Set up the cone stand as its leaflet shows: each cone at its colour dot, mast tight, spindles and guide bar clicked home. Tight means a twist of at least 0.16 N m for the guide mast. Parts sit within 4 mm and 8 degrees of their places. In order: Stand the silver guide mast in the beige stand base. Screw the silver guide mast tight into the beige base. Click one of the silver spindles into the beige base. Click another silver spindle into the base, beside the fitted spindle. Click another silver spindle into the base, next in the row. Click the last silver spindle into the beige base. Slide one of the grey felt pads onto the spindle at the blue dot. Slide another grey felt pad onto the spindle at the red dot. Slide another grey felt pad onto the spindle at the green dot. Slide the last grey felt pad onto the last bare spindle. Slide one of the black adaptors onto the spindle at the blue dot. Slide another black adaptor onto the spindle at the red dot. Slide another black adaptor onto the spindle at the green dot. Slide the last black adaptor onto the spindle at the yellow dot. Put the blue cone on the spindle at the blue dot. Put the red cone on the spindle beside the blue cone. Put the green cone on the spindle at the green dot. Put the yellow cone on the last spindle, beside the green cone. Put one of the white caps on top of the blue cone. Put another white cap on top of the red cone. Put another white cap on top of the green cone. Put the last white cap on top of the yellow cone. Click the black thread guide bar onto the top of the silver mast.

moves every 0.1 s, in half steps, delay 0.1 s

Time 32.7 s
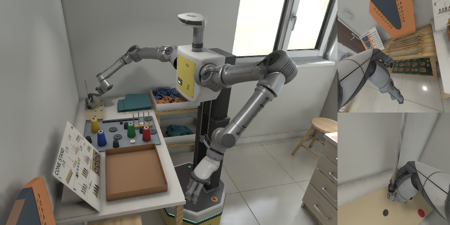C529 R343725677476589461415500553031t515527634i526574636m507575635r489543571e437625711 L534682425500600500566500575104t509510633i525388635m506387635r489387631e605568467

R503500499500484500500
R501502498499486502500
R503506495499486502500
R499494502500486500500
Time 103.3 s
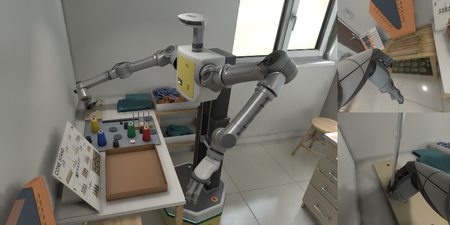C529 R342725676460588525554501584023t515531634i526570636m508569636r489546560e421643665 L535682425500600500566500575104t509510633i525388635m506387635r489387631e605568468

R500498504500488500500t499495500i499506500m500507500r500499504
R499496506501474503500t499497500i499506499m499507499r500497507
R501498510499442502500i500503499r500497507e519474599
R505500515500416500500m499501500r500499506e529458624
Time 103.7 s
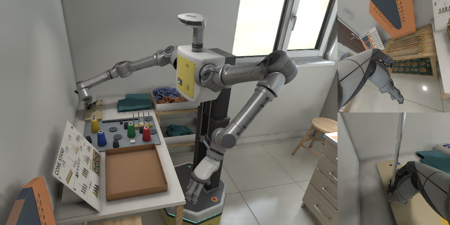C529 R341725676457588521544500590032t515526634i526575636m508574635r489545564e422642671 L534682425500600500566500575104t509510633i525388635m506387635r489387631e605568468

R508500517500404500500i500499500m500499500r500500504
R505498515498398499500i500499500r500500503
R500498512498394499500m500499500
R498498511498396499500r500500501
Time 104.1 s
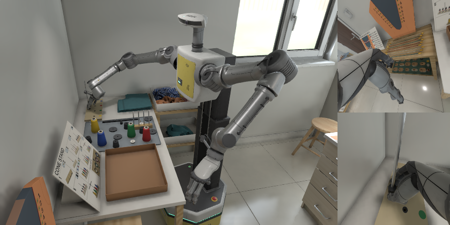C529 R342726677454588489476500597032t515527634i526575635m507575635r489543570e429632697 L535682425500600500566500575104t509510633i525388635m506387635r489387631e605568468

R497498508498414499500
R497498508497432501500
R499498506497440501500
R497494505498462503500
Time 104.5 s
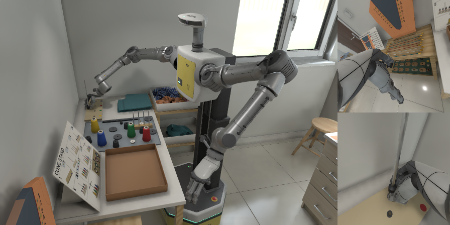C529 R342726677472589463422501562032t515527634i526575635m507574635r489543571e435625708 L535682425500600500566500575104t509510633i525388635m506387635r489387631e605568468

R494494506m500501501
hold
R502496501
hold
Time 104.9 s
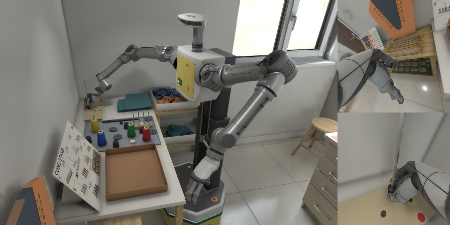C529 R341726677477588459412500548032t515527634i526575635m507575635r489543571e434623707 L534682425500600500566500575104t509510633i525388635m506387635r489387631e605568468

hold
Rt500502500i500498500m500497500
Rt501504500i500496500m500495500
Ri500496500m500495500
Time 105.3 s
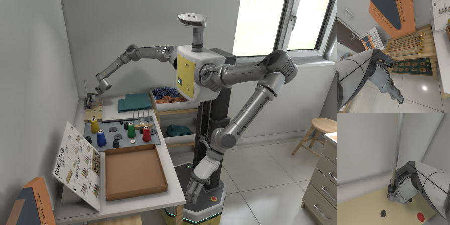C529 R341725678477588458412500548030t515527634i526574635m507573635r489543571e434623708 L534682425500600500566500575104t509510633i525388635m506387635r489387631e605568468

R503498499500502500500t501504500i500496500m500495500
Rt500499500i500496500m500495500
R502498501500502500500i500496500m500495500
R504500500500506500500i500496500m500500499
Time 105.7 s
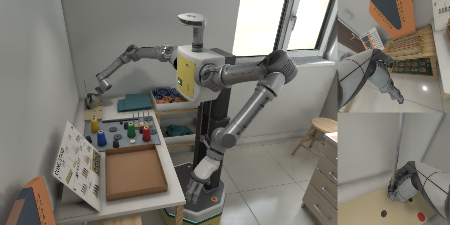C529 R341725677477588459413500549024t515529634i526569635m507568636r489543571e434623708 L535682425500600500566500575104t509510633i525388635m506387635r489387631e605568468

R506500499500516500500i500495500m500501499
R507500497500536500500t500503500i500499500m500497499
R508500495500556500500t501509499i499497499m499493499r500500499
R508498495500576500500t501514497i498494498m499491498r500500497
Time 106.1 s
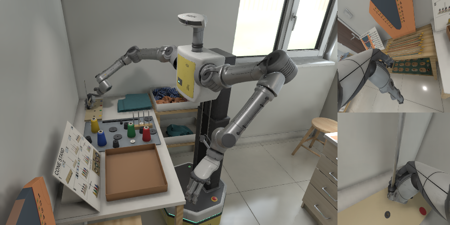C529 R341726677469588464424501565023t515529634i526567636m507568635r489543571e436626709 L535682425500600500566500575104t509510633i525388635m506387635r489387631e605568468

R507498493500592500500t501515496i498492497m499491497
R505498489503600499500t501516496i498490497m500491497r500500497
R503498488503600499500t501516496r500500497
R500498488500598500500t501516496r500500497
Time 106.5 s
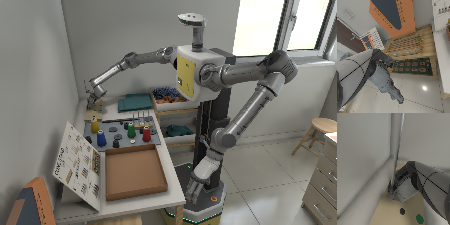C529 R342726677455588487474501596020t515530634i526567635m506565635r489543568e432635700 L535682425500600500566500575104t509510633i525388635m506387635r489387631e605568468

R498498487500596500500t501517496i499492498r500501497
R497498489503582499500t501517495r500501497
R496498491503562499500t501517495r500501497
R500498496500534500500t500515495r500501497
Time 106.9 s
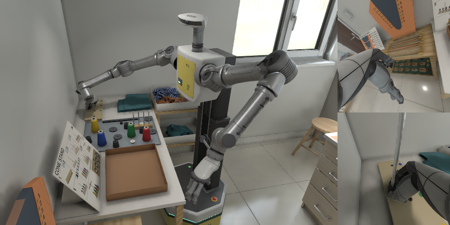C529 R342726676459589521546500589019t515531634i526567636m507566636r489544564e423643673 L535682425500600500566500575104t509510633i525388635m506387635r489387631e605568468

Rt500515496i498490497m499490496
Rt500514496r500501498
Rt500514496r500502499
R501498498t500511497i499493498m500492497r500501499
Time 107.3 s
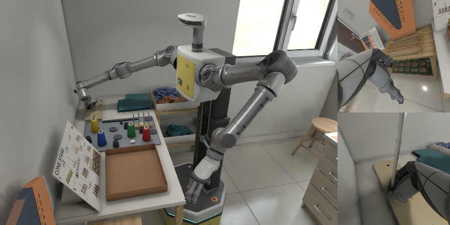C529 R342726676461589525554500584019t515531634i526567636m506566636r489545561e421643664 L535682425500600500566500575104t509510633i525388635m506387635r489387631e605568468

R501498498500498500500t500504499i500498499m500498499r500500501
R501498498500496500500t500499500i500501500m500501500r500499501
R502498501499490502500r500499501
R504498505499480502500t500499500i499500500m500501500
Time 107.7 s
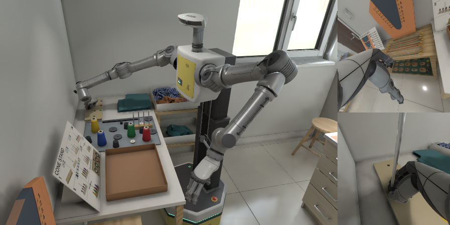C529 R342725676460588525552500585022t515531634i526570636m506568636r489546561e421643664 L535682425500600500566500575104t509510633i525388635m506387635r489387631e605568468

R504498512500456500500t500499500i500500499m500501500
R506498518500436500500t500497500i500502500m500503500
R506498520500430500500t499494500i500507499m500508499r500499503
R506500518498436499500t499495500i500506500r500499506
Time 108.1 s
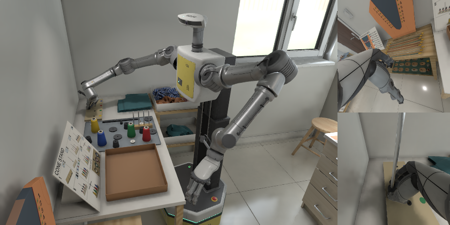C529 R342725677454588509518500598027t515527634i526571636m506570636r489545561e425641682 L535682425500600500566500575104t509510633i525388635m506387635r489387631e605568468

R505500510498462499500i500503500m501504500r500498507
Rm501500500r500499506
Rt500501500i500499500
Rt500502500r500500502
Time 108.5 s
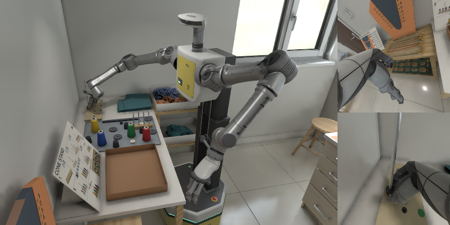C529 R343725678453588498495500600036t514523634i526575636m507575636r489543569e429637694 L535682425500600500566500575104t509510633i525388635m506387635r489387631e605568468

R501498503499498502500
Rr500500501
R502498501500500500500i500495500m500496500
R502498501500502500500i500494500m500494500
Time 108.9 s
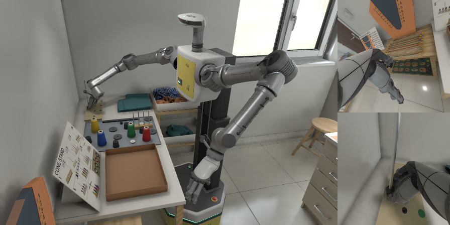C529 R343725679453588497494500600035t514523634i526575636m507575636r489543571e429636695 L535682425500600500566500575104t509510633i525388635m506387635r489387631e605568468

Ri500493500
R502498501500502500500i500493500m500494500
Ri500493500m500494500
R502498501500502500500i500493500m500494500
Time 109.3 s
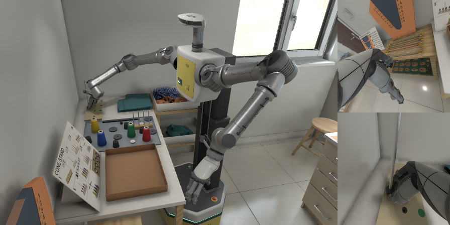C529 R343725678453588498496500600028t514523634i526567636m507568636r489543571e429637694 L534682425500600500566500575104t509510633i525388635m506387635r489387631e605568468

Ri499493500m500494500
R500500500500502500500i499498500m500494500
R501500498500508500500i499498499m500494500
R502498497500518500500m500494500
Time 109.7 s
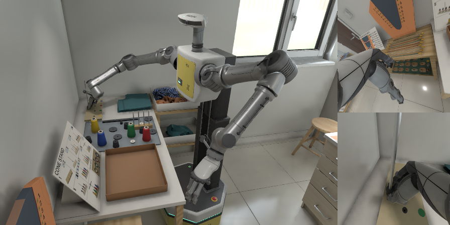C529 R343725679453588499497500600022t514523634i526562637m507561636r489543571e429637694 L535682425500600500566500575104t509510633i525388635m506387635r489387631e605568468

R501498494500526500500t502517496i498488496m499493496r500500499
R499498490500532500500t503532491i497481493m498488492r500500497
R497498489499534502500t505542484i495476490m498482488
R496498491499536502500t504540485r500500497
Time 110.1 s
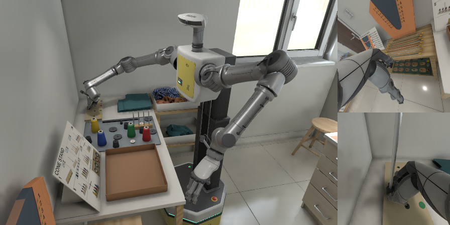C529 R343726678454588509519500598017t515526634i528561636m506559635r489543569e426639687 L534682425500600500566500575104t509510633i525388635m506387635r489387631e605568468

R494498491500536500500t504539485i492475489m499481489r500500497
R492498490500534500500t504539485r500500497
R489498491499532502500t504538485r500501497
R490496494499528502500t504537485i491473488m498479487r500501497
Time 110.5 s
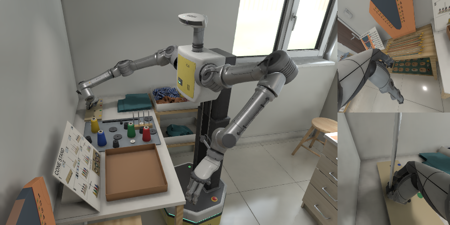C529 R343726677458589519541499591016t515528634i529562637m507560636r489543566e423642674 L535682425500600500566500575104t509510633i525388635m506387635r489387631e605568467

R492496495499520502500t504537485r500501497
R493498496499510502500t504536485i491472487r500501497
Rt504536486
Rt504536486r500501498
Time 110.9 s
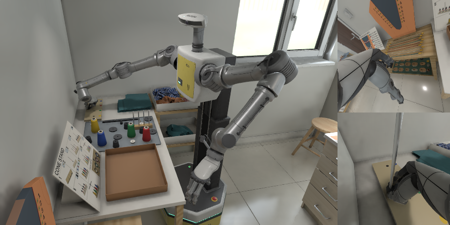C529 R343725676462589526554499584017t515529634i527563637m505560636r489545562e420643664 L535682425500600500566500575104t509510633i525388635m506387635r489387631e605568468

Rt504536486r500501499
R502500501500500500500t503536486r500501499
Rt503536486
Rt503537485
Rt503537485
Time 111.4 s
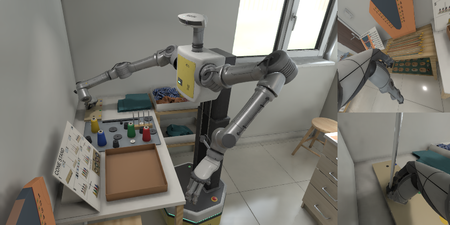C529 R343725676462589526554498584017t515529634i526563637m505559636r489546560e420643664 L535682425500600500566500575104t509510633i525388635m506387635r489387631e605568468

R502498501500500500500t503537485
Rt503537485
Rt503537485
Rt502537485
R503498502500500500500t502537485
